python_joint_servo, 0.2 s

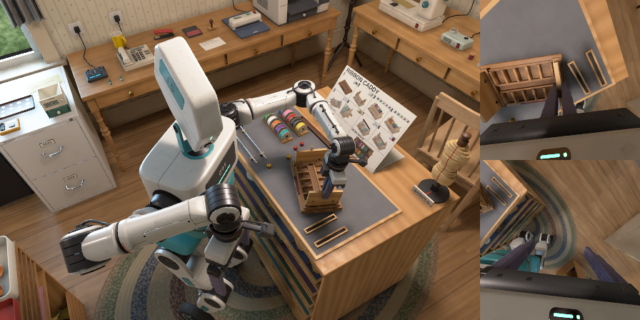R joints -4 136 38 99 -37 104 -146, 326 -296 416, 0 0 -100, 0 -100 0, 128. L joints 94 46 -92 98 99 -91 80, 455 212 116, -9 -6 -99, 47 -88 0, 9. Torso joints 349. Base. Camera 533 -607 1212, -31 59 -75, 91 41 -6
right.servo_j([-0.069, 2.380, 0.655, 1.726, -0.652, 1.822, -2.547])
right.gripper.move(0.128)
left.servo_j([1.648, 0.805, -1.614, 1.714, 1.733, -1.590, 1.398])
left.gripper.move(0.009)
torso.move(0.349)
base.move(0.000, 0.000, 0.000)

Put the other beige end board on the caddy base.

right.servo_j([-0.070, 2.381, 0.655, 1.725, -0.652, 1.822, -2.547])
left.servo_j([1.647, 0.809, -1.617, 1.732, 1.713, -1.580, 1.411])
left.gripper.move(0.000)
